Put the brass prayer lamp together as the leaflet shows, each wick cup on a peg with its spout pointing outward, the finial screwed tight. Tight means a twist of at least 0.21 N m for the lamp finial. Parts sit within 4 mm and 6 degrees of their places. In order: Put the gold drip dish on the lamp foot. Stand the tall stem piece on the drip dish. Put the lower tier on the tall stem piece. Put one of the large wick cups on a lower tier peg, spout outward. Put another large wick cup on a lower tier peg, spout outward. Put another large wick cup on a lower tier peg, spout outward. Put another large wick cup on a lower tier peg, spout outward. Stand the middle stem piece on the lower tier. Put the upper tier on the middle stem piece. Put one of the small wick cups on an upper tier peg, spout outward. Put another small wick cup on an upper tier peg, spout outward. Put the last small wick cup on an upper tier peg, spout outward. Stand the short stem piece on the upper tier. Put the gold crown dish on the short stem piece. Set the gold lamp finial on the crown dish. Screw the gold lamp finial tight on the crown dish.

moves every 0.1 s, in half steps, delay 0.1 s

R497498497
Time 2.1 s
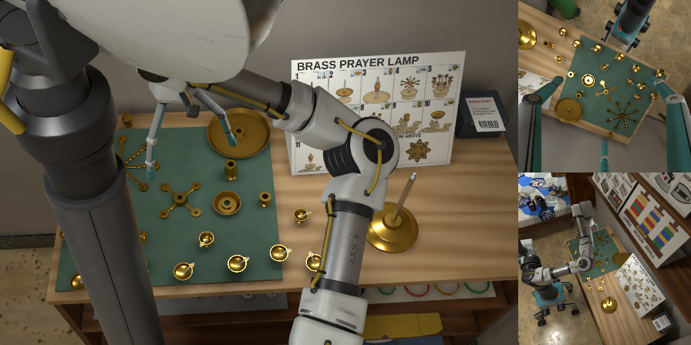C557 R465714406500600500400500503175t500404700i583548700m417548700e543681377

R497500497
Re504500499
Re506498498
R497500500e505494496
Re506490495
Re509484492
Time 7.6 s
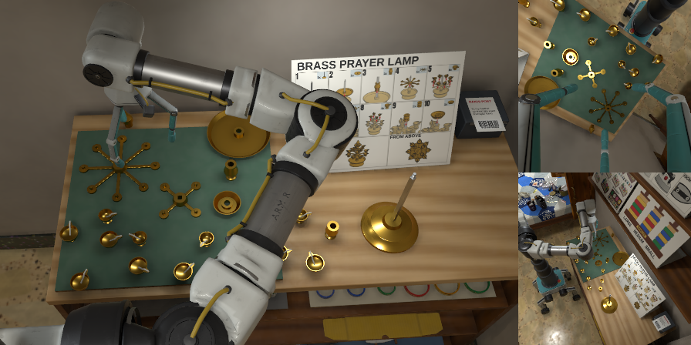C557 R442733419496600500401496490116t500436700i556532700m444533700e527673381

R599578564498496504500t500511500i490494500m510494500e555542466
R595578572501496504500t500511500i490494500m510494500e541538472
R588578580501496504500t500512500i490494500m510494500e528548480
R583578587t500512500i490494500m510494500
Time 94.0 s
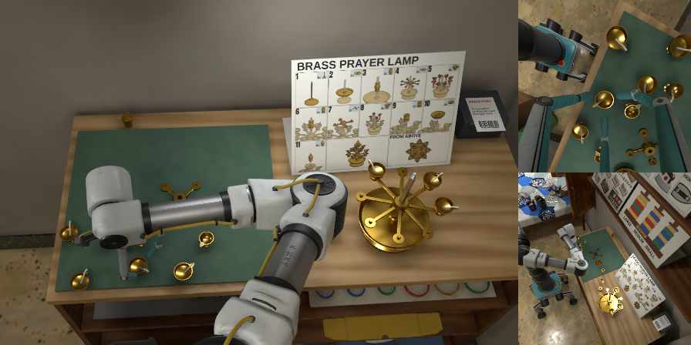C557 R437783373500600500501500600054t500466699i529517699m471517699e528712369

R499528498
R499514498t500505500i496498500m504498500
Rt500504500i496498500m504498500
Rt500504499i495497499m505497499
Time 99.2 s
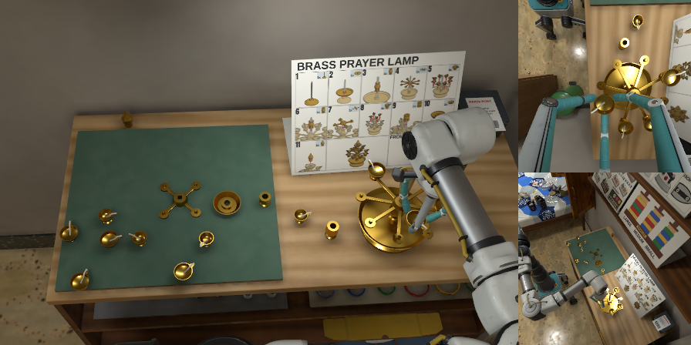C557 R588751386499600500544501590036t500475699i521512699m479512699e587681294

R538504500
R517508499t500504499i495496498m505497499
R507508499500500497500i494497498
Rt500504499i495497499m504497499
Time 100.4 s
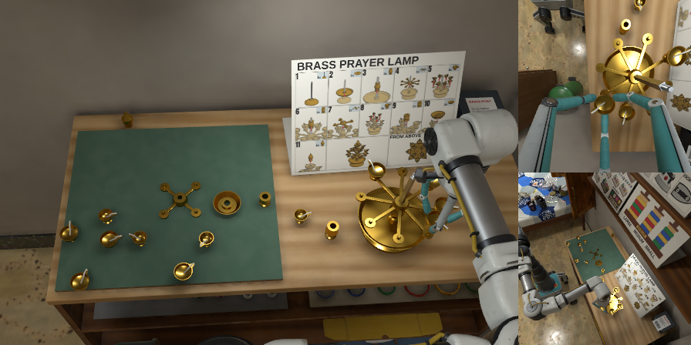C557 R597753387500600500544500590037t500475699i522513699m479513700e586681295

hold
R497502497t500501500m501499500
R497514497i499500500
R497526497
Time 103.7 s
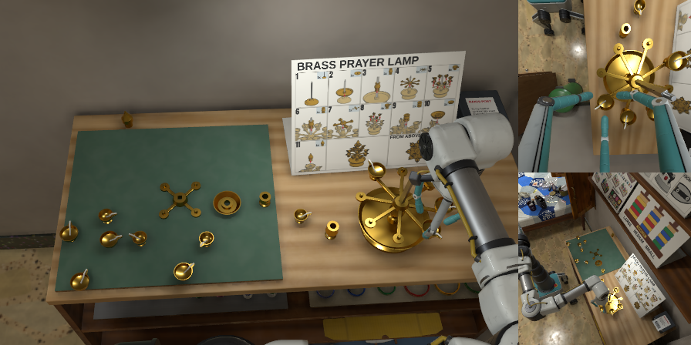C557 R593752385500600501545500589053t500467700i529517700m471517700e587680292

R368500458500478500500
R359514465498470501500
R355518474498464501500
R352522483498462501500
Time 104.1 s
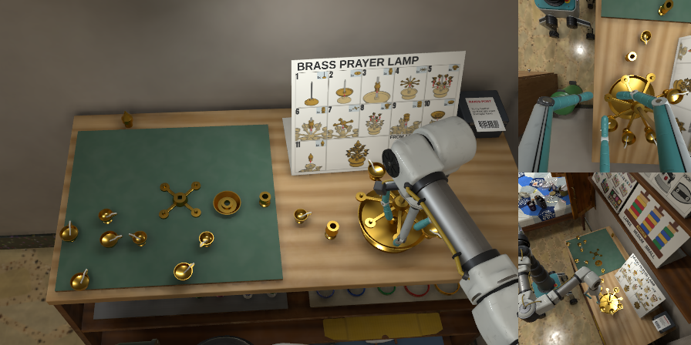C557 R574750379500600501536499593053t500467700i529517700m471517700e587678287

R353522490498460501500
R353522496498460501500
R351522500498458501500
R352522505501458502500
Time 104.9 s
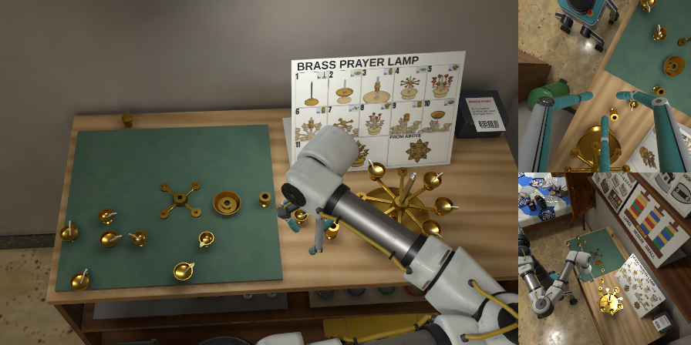C557 R528758378500600500493500600053t500467700i529517700m471517700e584686306

R352520512500458500500
R352520512500458503500
R352520512500458503500
R352522512501460502500
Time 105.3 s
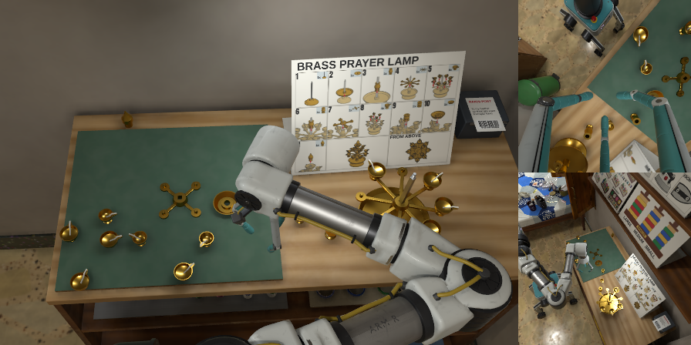C557 R505762381500600500470500596053t500467700i529517700m471517700e577693325

R351522510500460500500
R351522510500460500500
R351522510500460500500e401536603
R352522512501462502500
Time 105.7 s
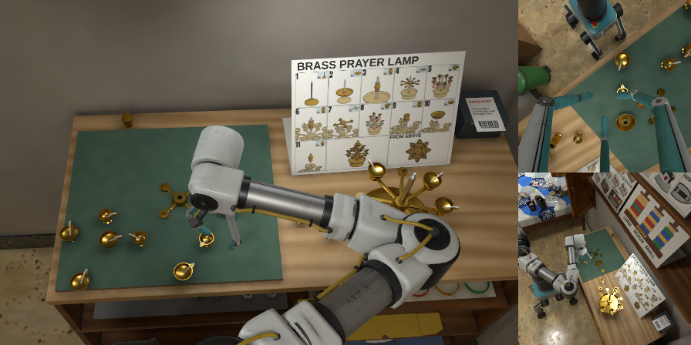C557 R482766383500600499450500587053t500467700i529517700m471517700e564701344

R352522512501464502500
R352522512501472502500
R351522510501480502500
R352522512501488502500
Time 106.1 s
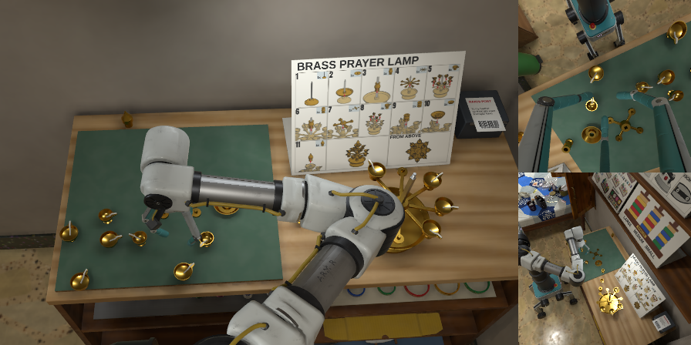C557 R459770385500600499434501575053t500467700i529517700m471517700e546706360

R354522510
R357522511e375518550
R364522510
R385524508
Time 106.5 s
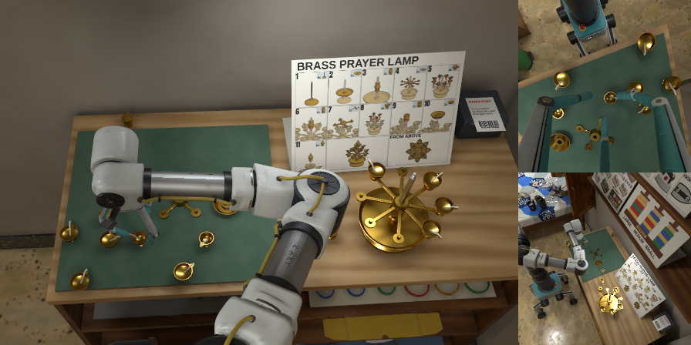C557 R436773387500600499430500571053t500467700i529517700m471517700e525710370

R411524505
R443522503
R466520502
R482516500
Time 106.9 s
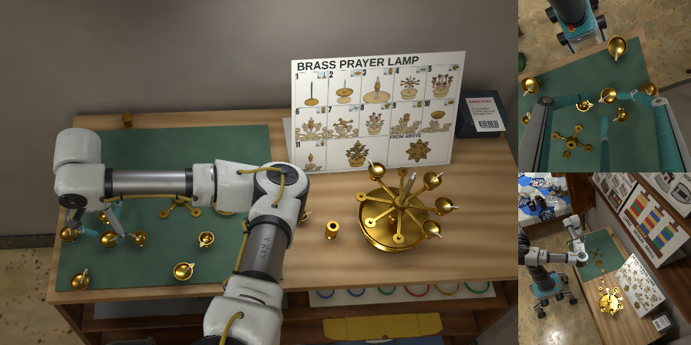C557 R420778388500600499430500572053t500467700i529517700m471517700e510713374

R492514499
hold
hold
hold
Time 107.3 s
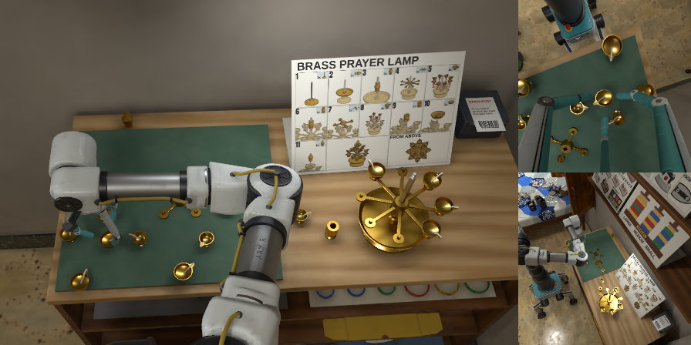C557 R418780389499600500430500571053t500467700i529517700m471517700e509714374

hold
hold
hold
hold
R500498497
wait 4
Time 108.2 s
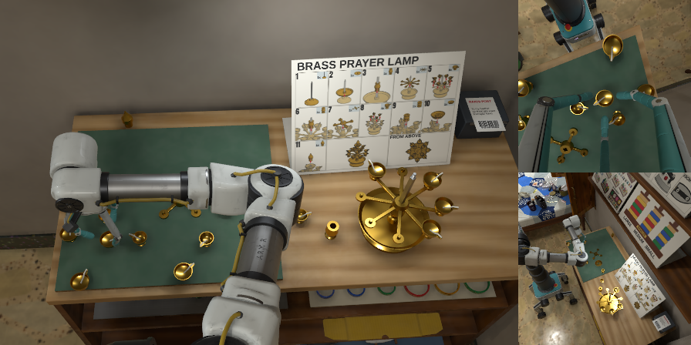C557 R418780389499600500430500571053t500467700i529517700m471517700e509714374

R499512498
R499524498500500497500
R499538498
R496542498t500504500i497498500m502498500
R497536500t500506500i495497500m504497500
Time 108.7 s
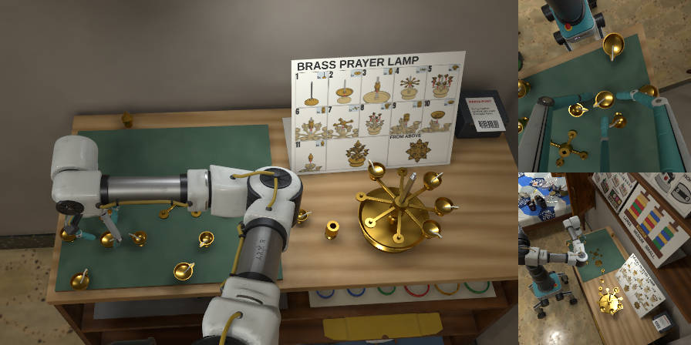C557 R418784389500600500430500571053t500467700i529516700m471517700e508716373

R499526498t500506500m504497500
R499514498t500504500i496498500m505497500
Rt500505499i495497499m505497499
Rt500501500i498499500m502499500
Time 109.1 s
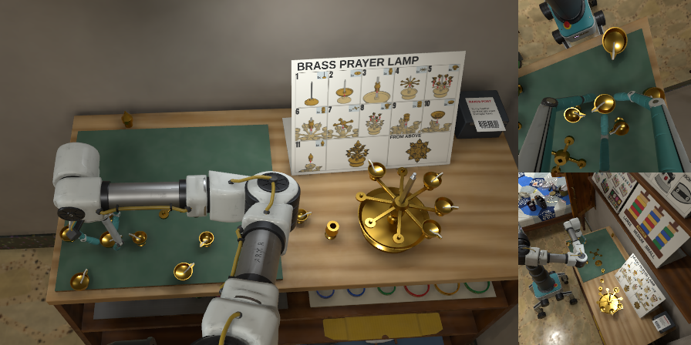C557 R418789389500600500430501571041t500474700i524514700m476514700e508718373

hold
Rt500499500
hold
R497494497
R497486497
R497472497
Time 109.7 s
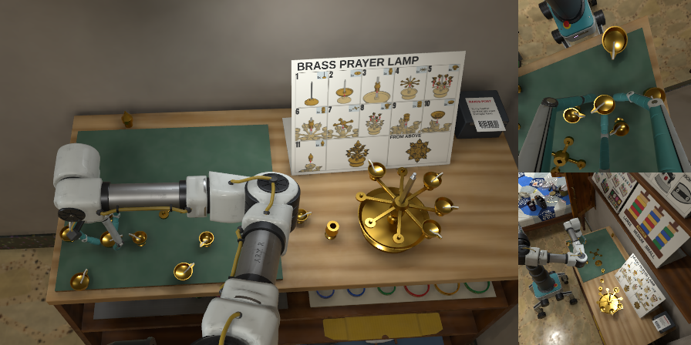C557 R418789389500600500430500571039t500474700i522513700m477513700e508718372

R499462498
R499458498
R500462497
R499472498
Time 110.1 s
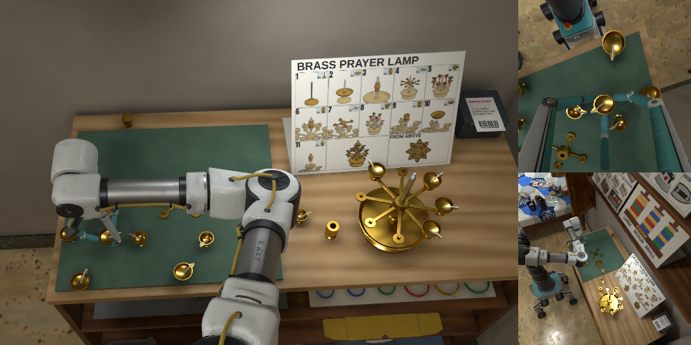C557 R418784389500600500430500571039t500474700i522513700m477513700e508716373

hold
hold
hold
hold
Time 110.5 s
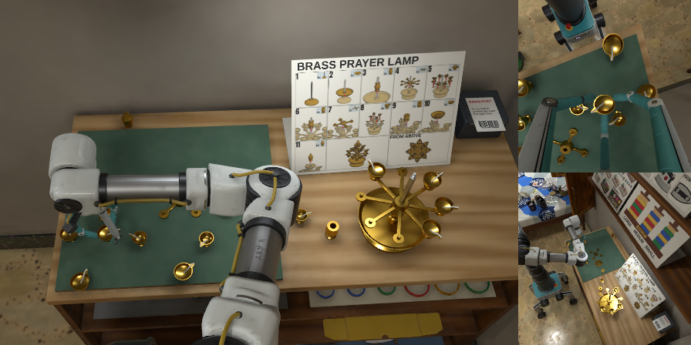C557 R418781389500600500430500571039t500474700i522513700m477513700e508715374

R510488497
R526476497
R560468495500504500500
R593464494500510500500e596476481
R620466493500520500500
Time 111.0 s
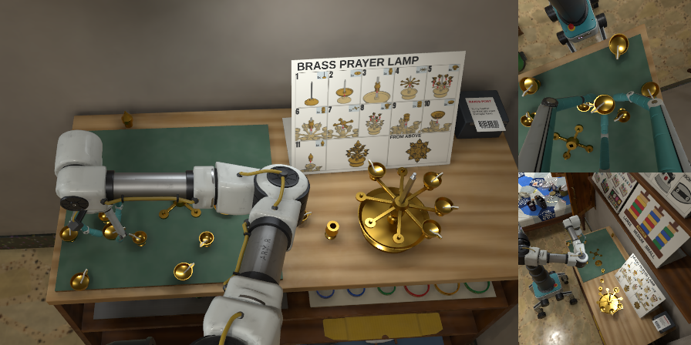C557 R423778389500600500431500572039t500474700i522513700m477513700e512714373

R633468492500530500500
R630472492500540500500
R624474494500546500500
R617478492499550498500
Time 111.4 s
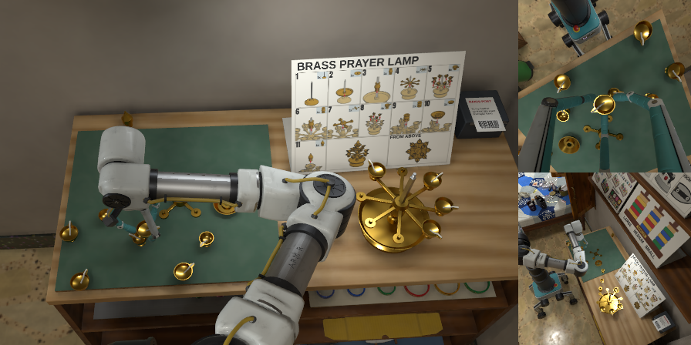C557 R444773388499600500443499582039t500474700i522513700m477513700e531710368

R613478493499550498500
R613478493499552498500
R613476493500552497500
R613476493499552498500e590470430
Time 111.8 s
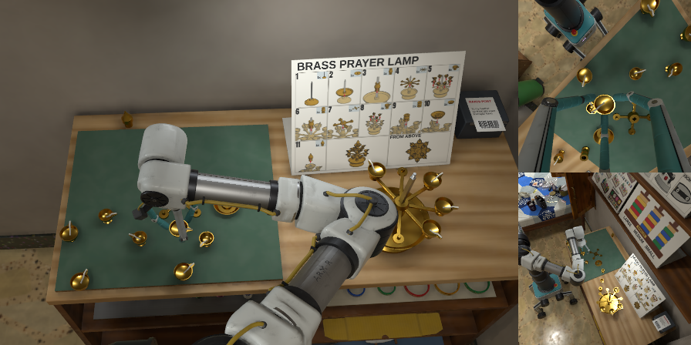C557 R462770387500600500468500595039t500474700i522513700m477513700e547708359

R613476493499550498500e589466425
R613476493500550500500e584466419
R613476493500550500500e580462417
R613476493502550499500
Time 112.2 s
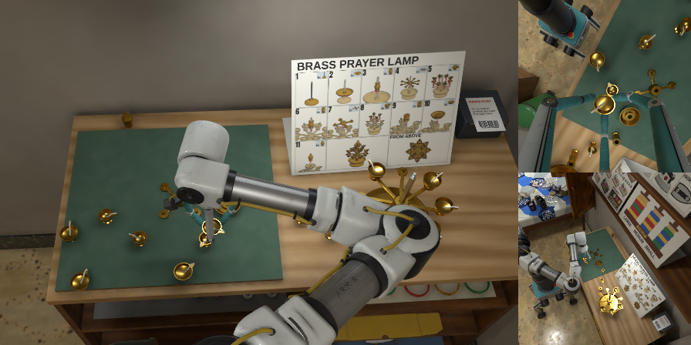C557 R480767387500600500495500600039t500474700i522513700m477513700e560703348

R613476493499550498500
R611476494499550498500
R611476494500552500500
R613478493502552499500
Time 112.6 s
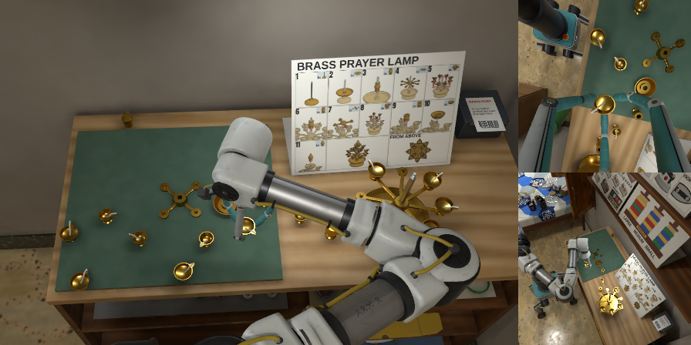C557 R499763386500600500523500597039t500474700i522513700m477513700e572698335

R613476493502552499500
R613476493499550498500
R611476494499550498500
R613476493500550500500
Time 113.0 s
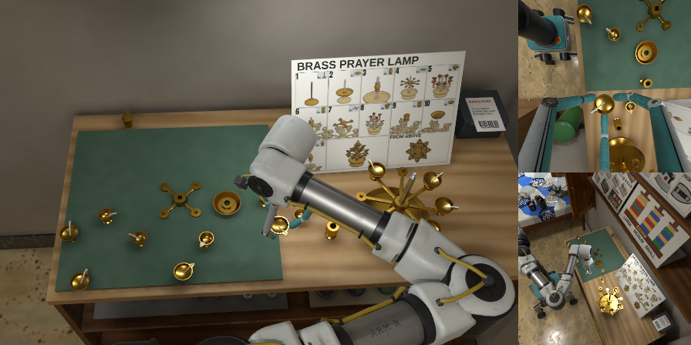C557 R517760386500600500549500587039t500474700i522513700m477513700e579692321

R612476492500550500500
R613476493502552499500
R613476493499552498500
R613476493500552497500
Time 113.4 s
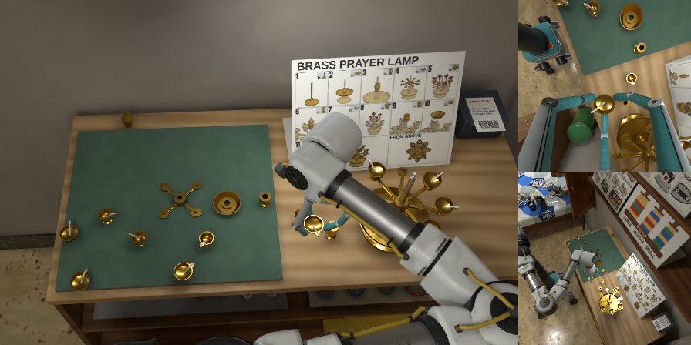C557 R535757385500600500571500570039t500474700i522513700m477513700e584687309

R614476495500550500500
R620474493502548499500
R626474493500546500500
R630474492500540497500
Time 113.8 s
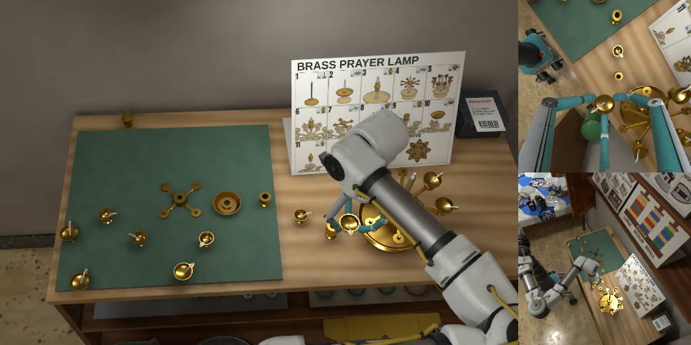C557 R553754384500600500588500548039t500474700i522513700m477513700e586683299

R627476492499530498500
R612482492
R590490494502508499500
R560498495
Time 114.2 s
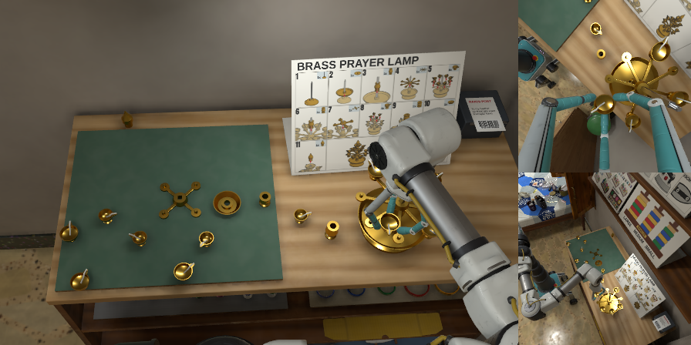C557 R573751384500600499594501533039t500474700i522513700m477513700e587680293

R536506497
R517508496
R507508497
R502504499
